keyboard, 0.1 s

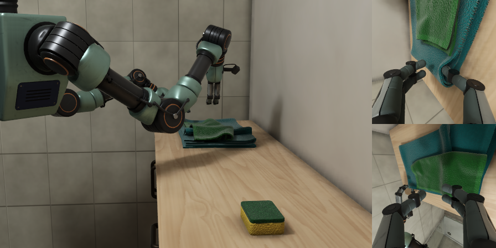R 86 183 1489, -4 83 56, 5 56 -82, 30, tips 0 -24 145, 12 23 147, -12 23 146. L -14 286 1731, 78 60 17, -59 80 -12, 31, tips 0 24 146, 12 -24 147, -12 -24 147. Camera 348, 0 19 98, 100 0 0

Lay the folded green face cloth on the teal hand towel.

L> d2 f1 w1 x1
